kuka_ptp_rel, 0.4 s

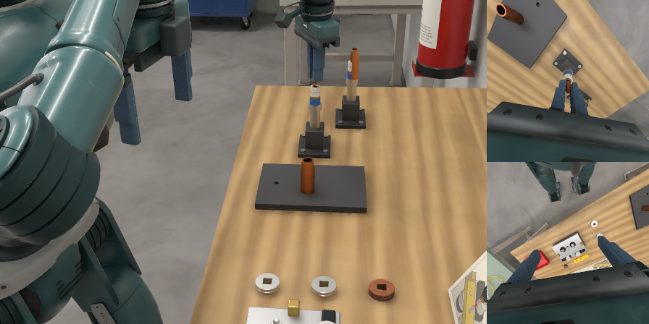R joints 103 18 -60 115 -63 114 -74, 285 -45 372, 0 0 -100, 0 100 0, 110. L joints 29 117 -49 106 109 -69 40, 278 558 178, 0 0 -100, -71 70 0, 11. Torso joints 448. Base. Camera 667 -611 695, -38 78 -51, 91 41 -4

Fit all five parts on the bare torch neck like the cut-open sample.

L: PTP_REL {A1 -0.10, A2 -0.21, A3 -0.12, A4 -0.13, A5 -0.16, A6 0.19, A7 0.00}
L: GRIP(6.5)
